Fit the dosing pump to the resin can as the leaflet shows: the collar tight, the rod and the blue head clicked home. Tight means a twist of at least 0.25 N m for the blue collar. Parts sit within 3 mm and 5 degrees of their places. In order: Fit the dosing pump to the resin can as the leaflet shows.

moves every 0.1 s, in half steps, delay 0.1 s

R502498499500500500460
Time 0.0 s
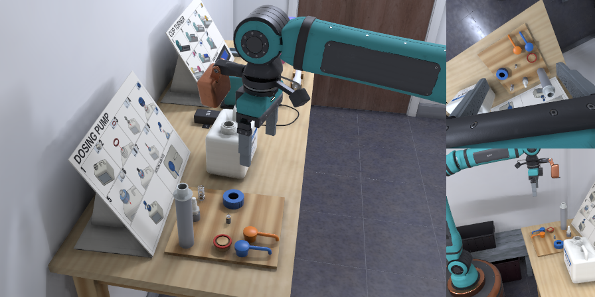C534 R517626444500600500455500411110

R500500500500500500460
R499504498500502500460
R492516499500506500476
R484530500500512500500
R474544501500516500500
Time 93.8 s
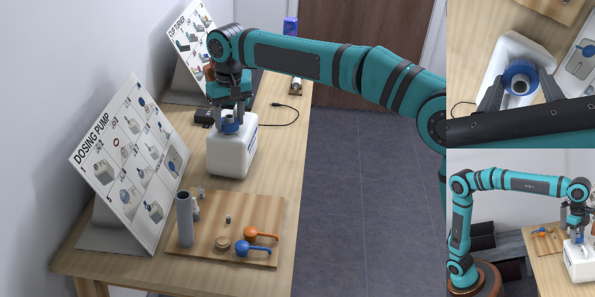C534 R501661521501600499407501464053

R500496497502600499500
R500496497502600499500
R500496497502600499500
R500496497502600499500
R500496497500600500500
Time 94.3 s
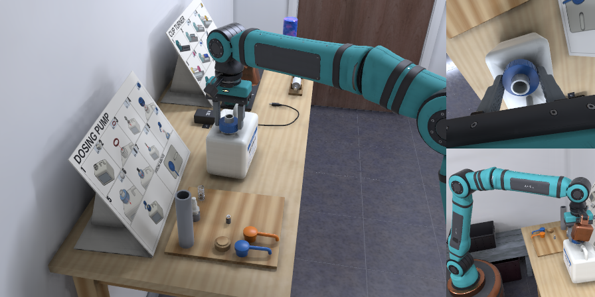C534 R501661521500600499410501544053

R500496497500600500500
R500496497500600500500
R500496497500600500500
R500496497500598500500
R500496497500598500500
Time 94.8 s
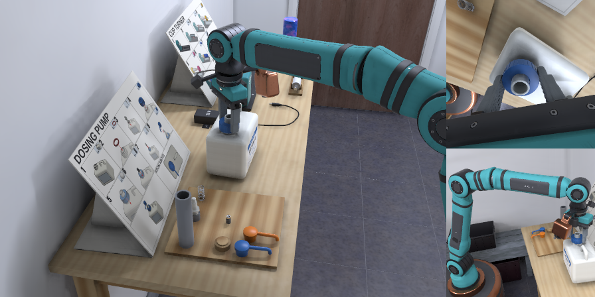C534 R501662521500600499457501590053

R502496499500600500500
R502496499500582500500
R502496499500550500500
R500496497500520500500
hold
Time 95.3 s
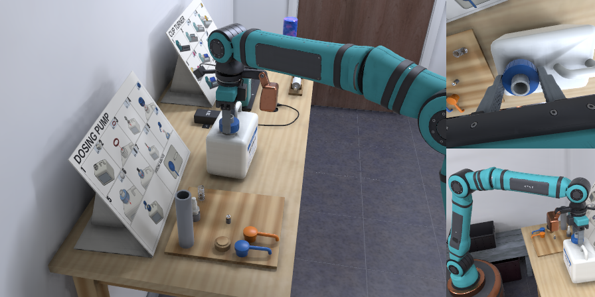C534 R501662521499600499520501598053

hold
hold
R500498497500500500515
hold
hold
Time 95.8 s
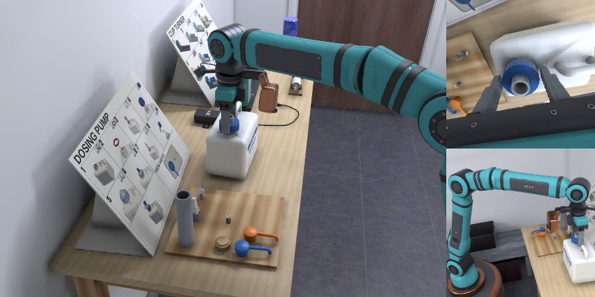C534 R501662521499600499523501597068

hold
hold
hold
R502496499
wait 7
R502498496500486500500
R502498496500462500500
R502498496500438500500
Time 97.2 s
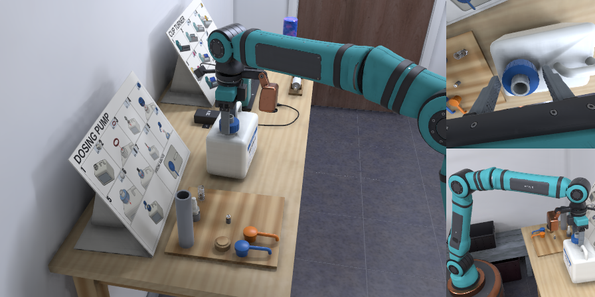C534 R501662521499600499519501598068

R502496499500426500500
R502496499500422500500
R502496499500422500500
R502498496500422500500
R502498496500424500500
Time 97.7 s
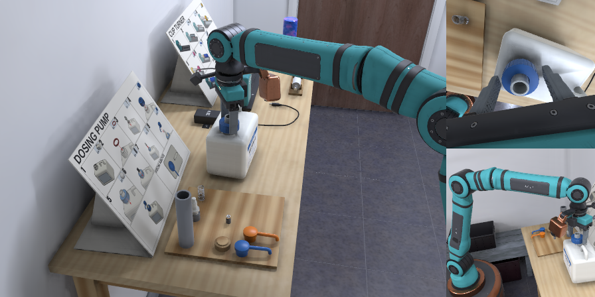C534 R501662521500600498465501594068

R502498496500424500500
R503496497501424502500
R502496499501422502500
R502496499500422500500
R500496497500422500500
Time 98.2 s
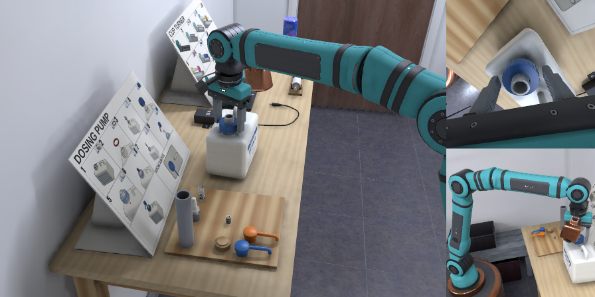C534 R502662521500600499419501559068

R500498497500424500500
R502496496500424500500
R502496496500424500500
R502498496500422500500
R502498499500422500500
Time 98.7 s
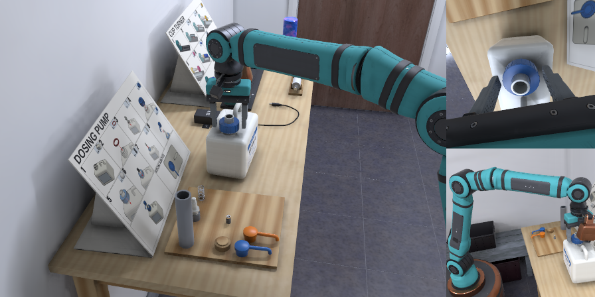C534 R501662521502600499400502505068

R502498499500422500500
R502496499500424500500
R500496497501424502500
R500496497501424502500
R500498497500422500500
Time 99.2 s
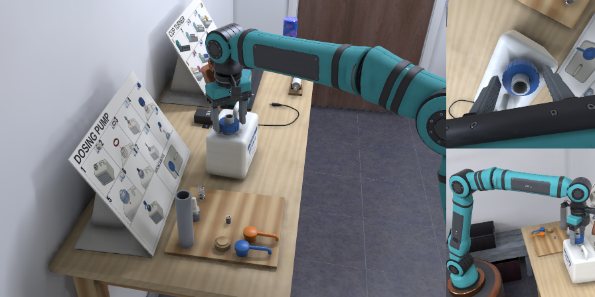C534 R501662521502600500414502449068

R502498499500422500500
R502498499500422500500
R502496499498424501500
R502496499498424501500
R500498500500436500500
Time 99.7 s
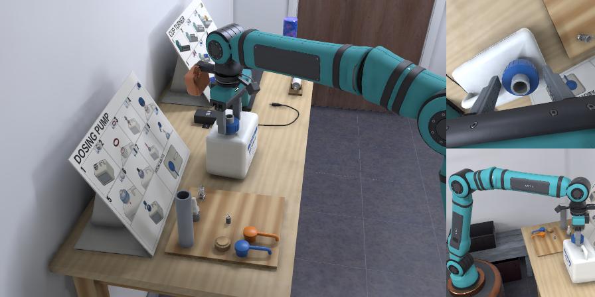C534 R501662521502600501456501410068

R502498499500460500500
R500498497
hold
hold
hold
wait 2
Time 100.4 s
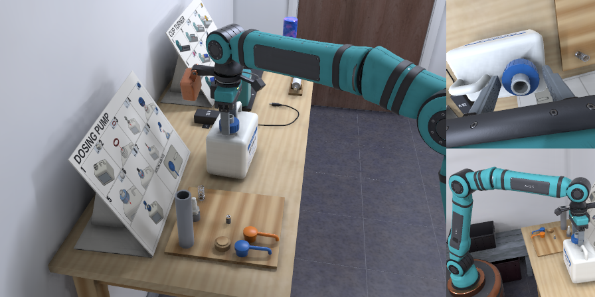C534 R501662521502600501478501402068

R500496497500500500496
hold
R502496499500500500496
hold
R502498499500500500496
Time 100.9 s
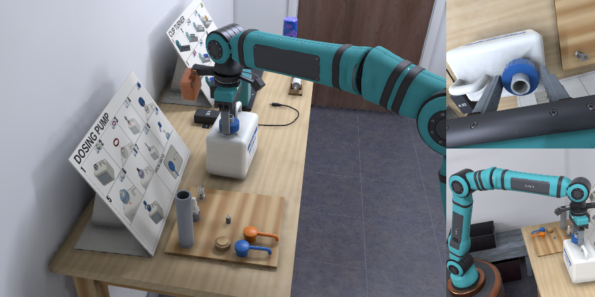C534 R501662521502600501478501403060

hold
R500498497500500500496
hold
R500496497500500500496
hold
R500496497500500500496
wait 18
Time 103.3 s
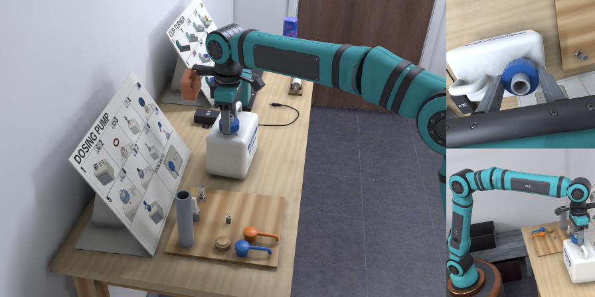C534 R501662521502600501478501403053

R502496499500518500500
R503496497501550502500
R503496497501580502500
R503496497503596500500
R502496496502600499500
R500496497502602499500
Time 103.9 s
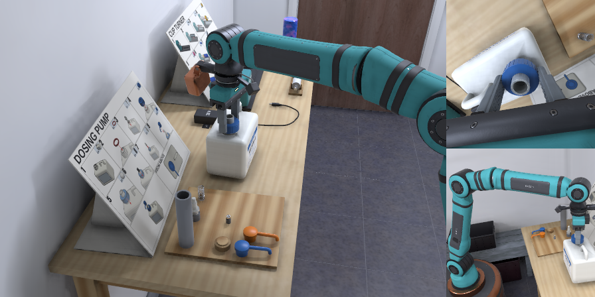C534 R501662522502600500444501417053

R500496497502590499500
R502498499500470500500
hold
hold
hold
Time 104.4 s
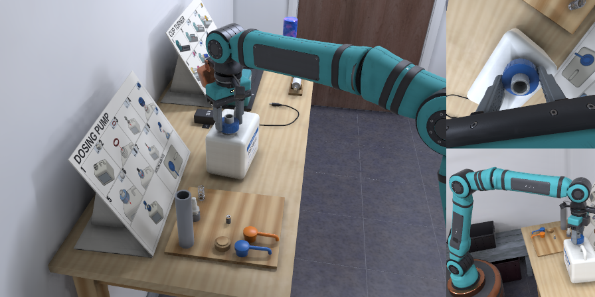C534 R501662522502600500421501438053

hold
R500498497500504500515
hold
hold
hold
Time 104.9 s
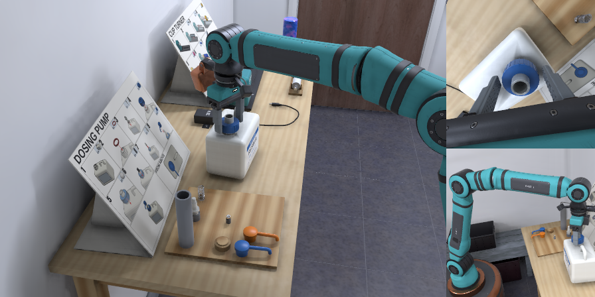C534 R501662522502600500429501429068

R502496499
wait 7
R502498496500498500500
hold
R502498496500496500500
hold
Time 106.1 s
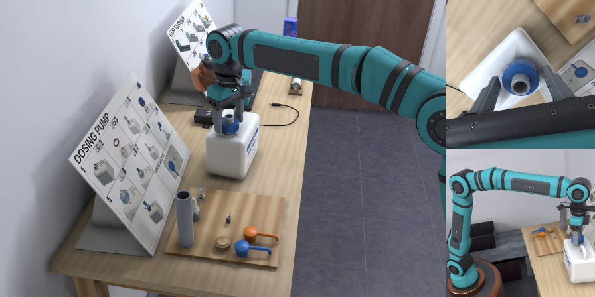C534 R501662521502600500430501429068

hold
hold
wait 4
R502496499500500500496
hold
R502496499500500500496
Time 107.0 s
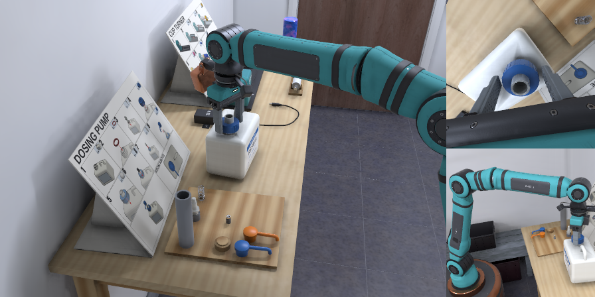C534 R501662521502600500431501428064

hold
R500498497501500502496
hold
R502498496500500500496
hold
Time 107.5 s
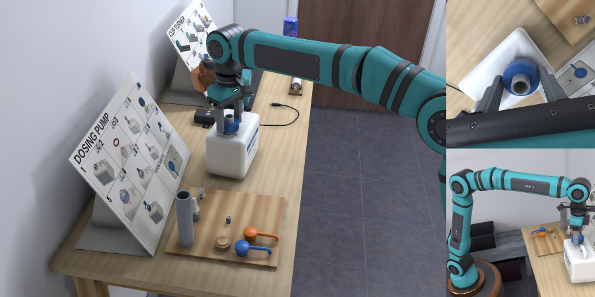C534 R501662522501600500431501428056

R500496497500500500496
hold
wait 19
R502496499500506500500
R502496499500514500500
R502496499500522500500
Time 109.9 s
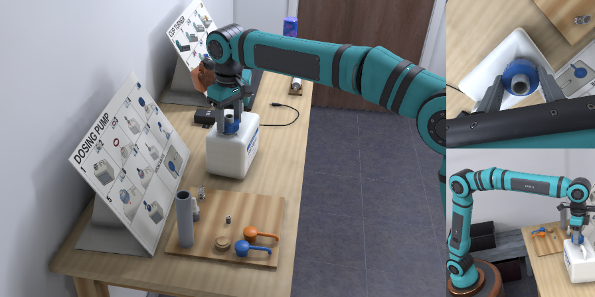C534 R501662521501600500430501429053

R500496497500526500500
R500496497500528500500
R502496496500528500500
R503496497502526499500
R500496497500498500500
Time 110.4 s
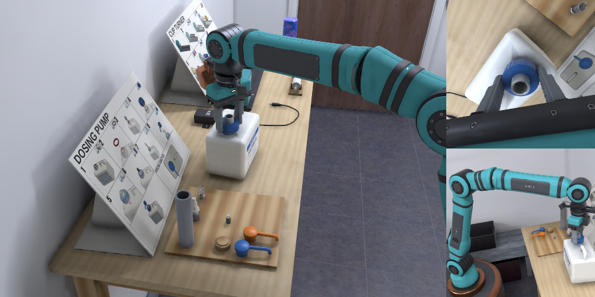C534 R501662521502600499418501443053

hold
R499498498500486500505
hold
hold
R500498500500498500515
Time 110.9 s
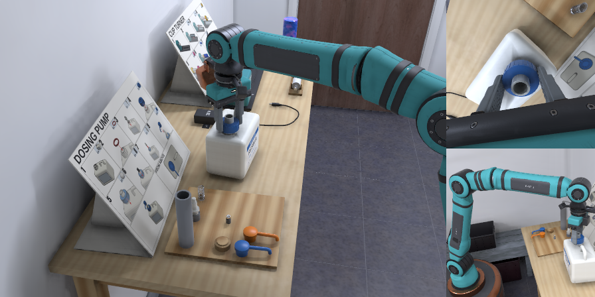C534 R501662521502600499419501441053

hold
hold
hold
R502496496
hold
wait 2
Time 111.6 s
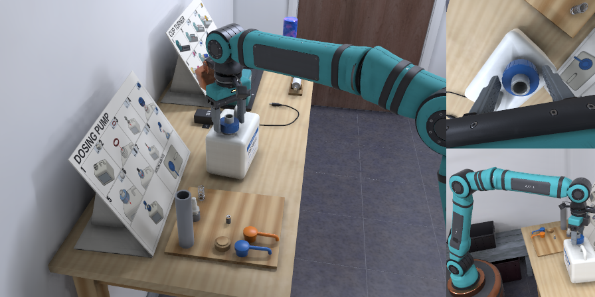C534 R501662521502600499420501440068

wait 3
R500492497
R500486497
R500472497
R502460496
R502444493
R503432485501500502494
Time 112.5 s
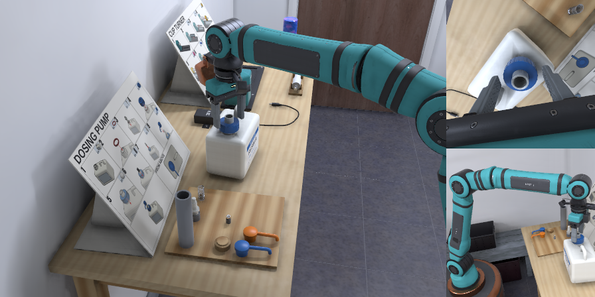C534 R501657521502600499420501440068

R502432462501502502500
R502442438501504502494
R501464415
R502484407500504500494
R501498399500504500500
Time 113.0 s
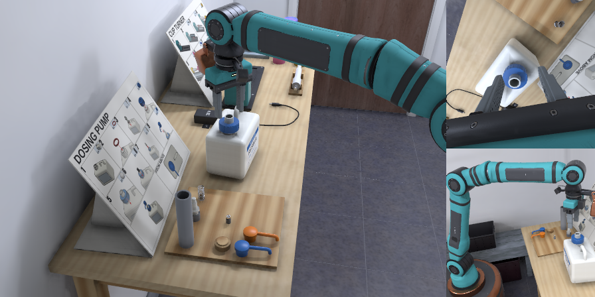C534 R502646511501600500419501442049

R501504399500506500494
R501504397498506501500
R501502399500506503494
R499502401
R499502401501504502494
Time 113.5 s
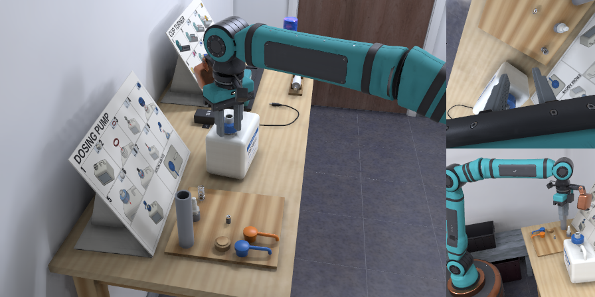C534 R502647489500600500416500445038

R502504401500504500500
R504508402498504501496
R503524411498504501500
R500544423
R500566448
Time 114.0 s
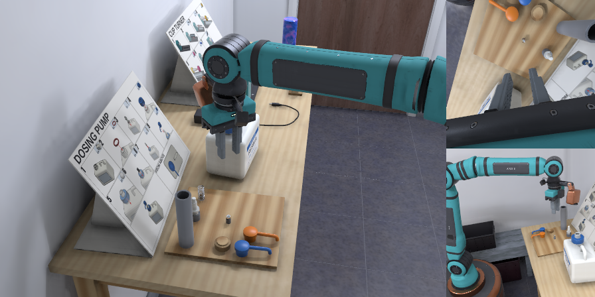C534 R502650469500600500415500447028

R501580467
R502590487
R500594494
R500592497
R500586497
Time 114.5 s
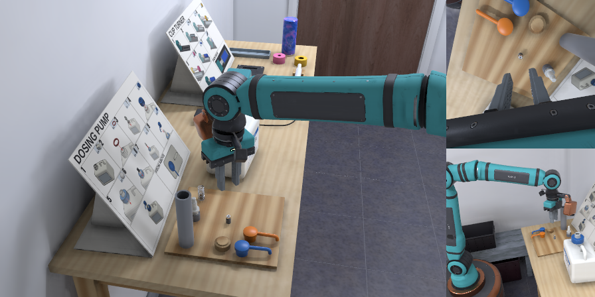C534 R501668464500600500415500448028

R503580497
R504572499
R506564500
R503554500
R503544500
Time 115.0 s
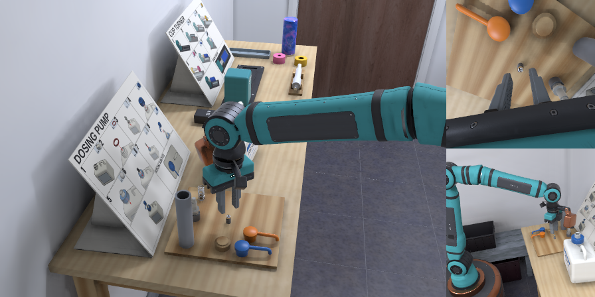C534 R502685464500600500415500448028

R502532499
R500522500
R500512500
hold
hold
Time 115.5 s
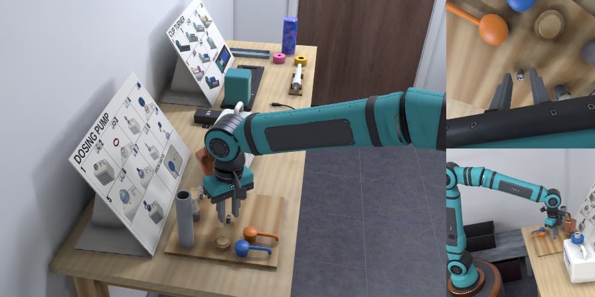C534 R502692464500600500415500448028

R503498500
hold
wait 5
R501498502500500500497
R501498502500500500496
R501498502500500500497
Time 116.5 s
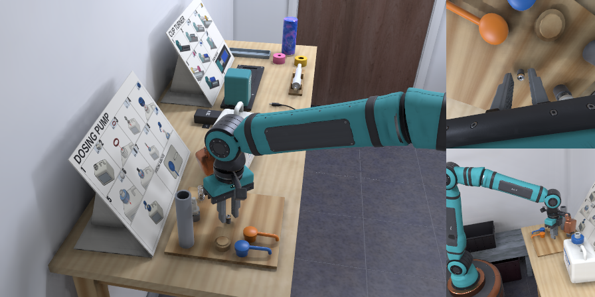C534 R502692464500600500415500448024

R502498499
R502498499500500500497
hold
R502496499500500500497
hold
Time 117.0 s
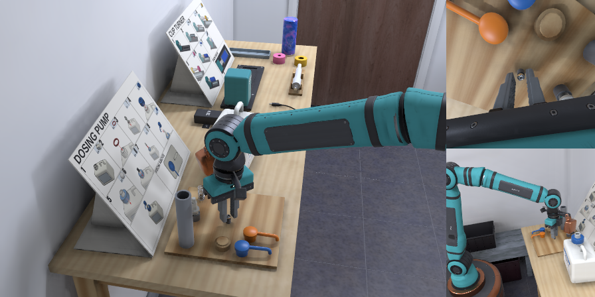C534 R502692464500600500415500448016

R502496499500500500497
hold
R502498499500500500497
hold
hold
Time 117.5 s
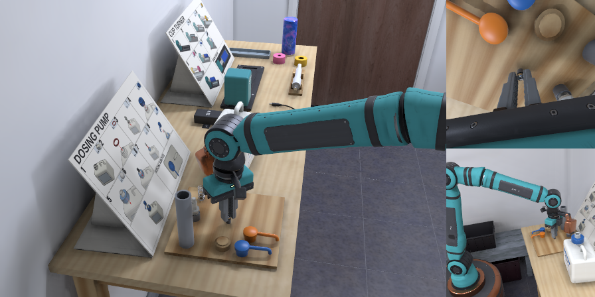C534 R502692464500600500415500448011

R503498500
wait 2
R502494499
R502490499
R502478499
R503466500
R501448502
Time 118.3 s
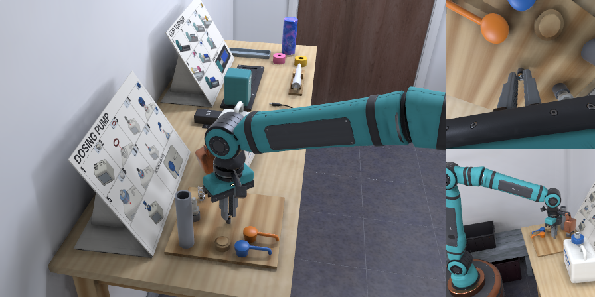C534 R502690464500600500415500448011

R500436503
R498424501
R500418500
R503412500
R505410503
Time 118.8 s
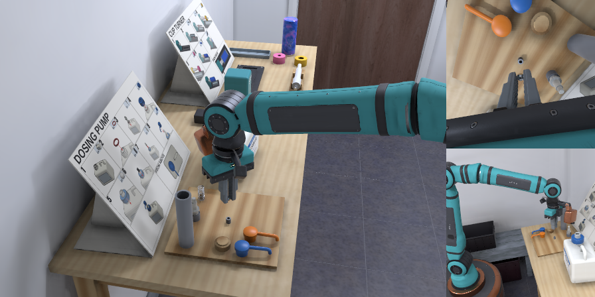C534 R502676464500600500415500448011

R506412513
R503416529
R502428546
R501438560
R502450570
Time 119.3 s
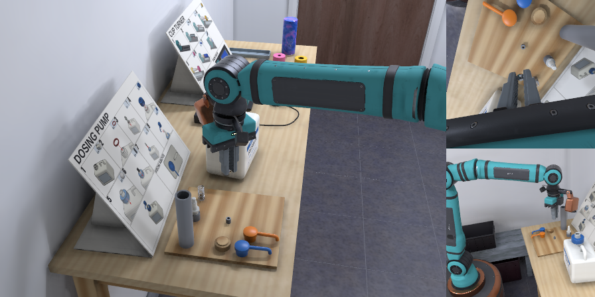C534 R502658470500600500415500448011

R501460578
R501468581
R499470582
R501468581
R501468581
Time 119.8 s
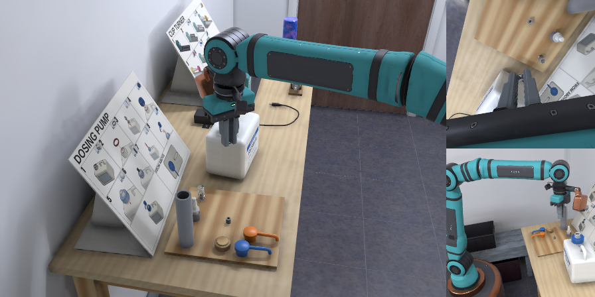C534 R502650486500600500415500448011

R502470580
R501470581
R501474581
R499476582
R499484582
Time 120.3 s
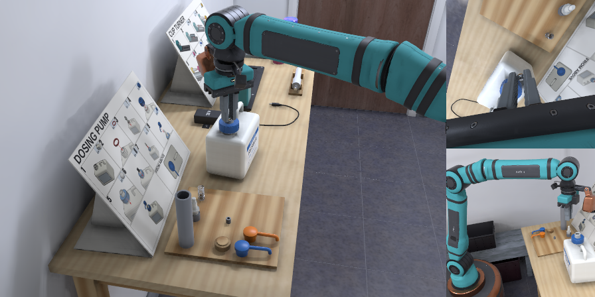C534 R501644504500600500415500448011

R501492578
R500508568
R501524554
R500534537
R501538520
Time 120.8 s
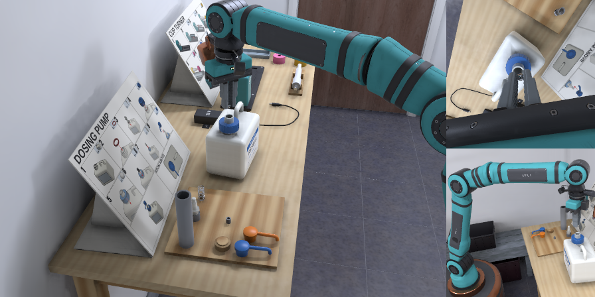C534 R501646520500600500415500448011

R501534507
R500526500
R502518499
R503510497
hold
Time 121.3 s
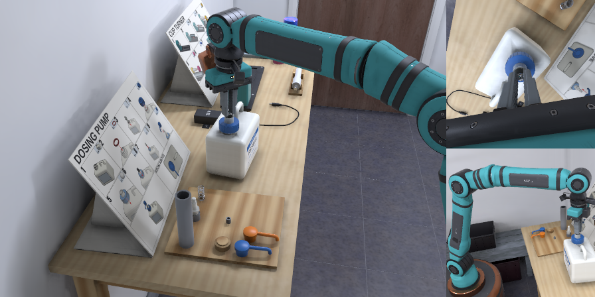C534 R501653522500600500415500448011

hold
R500498497
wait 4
R502496496
hold
hold
R500496497501500502513
hold
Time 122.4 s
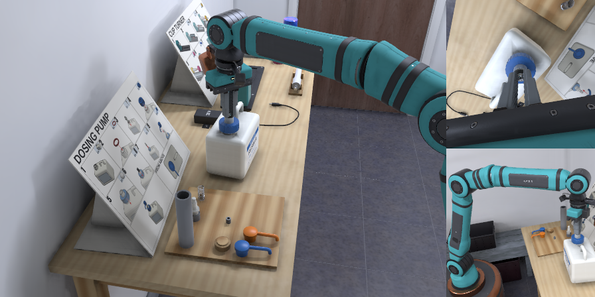C534 R501653521500600500415500448011

hold
R500498497
hold
hold
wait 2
R500494497500500500508
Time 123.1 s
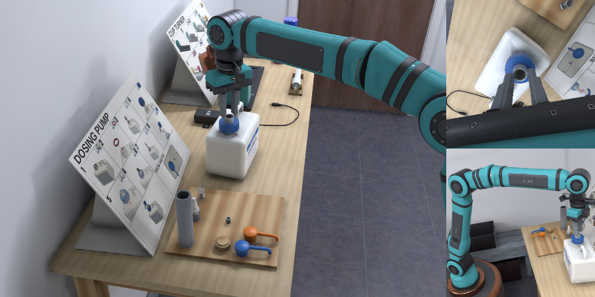C534 R501653521499600500415500448024

R500490494
R497480487
R492472478
R483468462
R476470450
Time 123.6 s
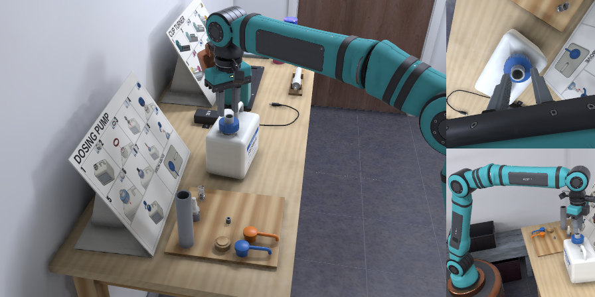C534 R500650519499600500415500448032

R471480438
R469488432
R467496428
R469500427
R466502426
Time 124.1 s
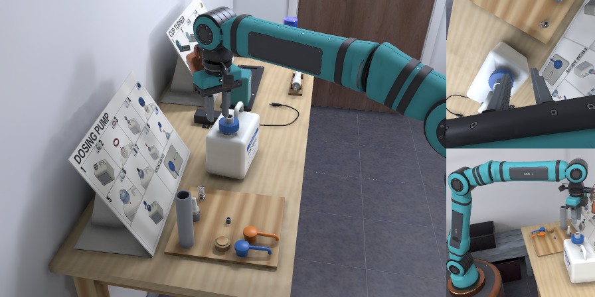C534 R494647506500600500415500448032

R465502428
R465510428500498500500
R467520431
R472538440
R478552453
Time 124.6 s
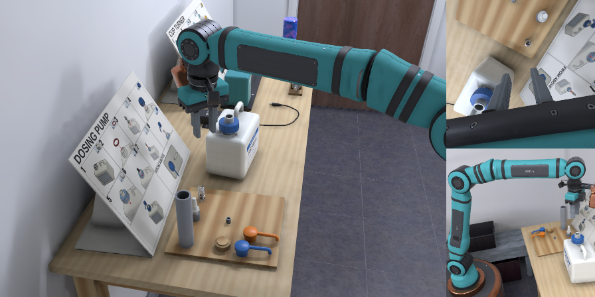C534 R486650491500600501415500447032

R485566470
R493574482
R498576491
R499576496
R500574497
